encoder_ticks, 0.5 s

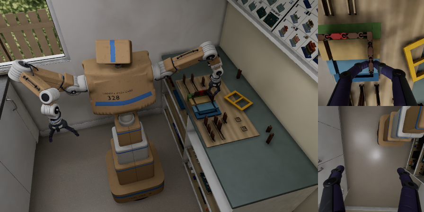R joints -8 133 17 136 -60 31 65, 255 -380 269, 0 0 -100, 0 100 0, 126, tips 0 -74 146, 0 74 147. L joints -22 123 -91 99 26 22 9, 12 675 106, 1 0 -100, 1 100 0, 6, tips 0 12 145, 0 -11 146. Torso joints 585. Base. Camera 1193 -68 1390, -67 18 -72, 27 96 -1
1953,3556,2247,3597,1368,2403,2786,126,0,-74,146,0,74,147,1796,3445,1008,3171,2347,2297,2152,6,0,12,145,0,-11,146,585,0,0,2048

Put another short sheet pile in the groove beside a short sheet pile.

1953,3557,2247,3597,1369,2403,2787,126,0,-74,146,0,74,147,1796,3435,1012,3167,2344,2292,2151,0,0,-7,135,0,17,130,585,0,0,2048
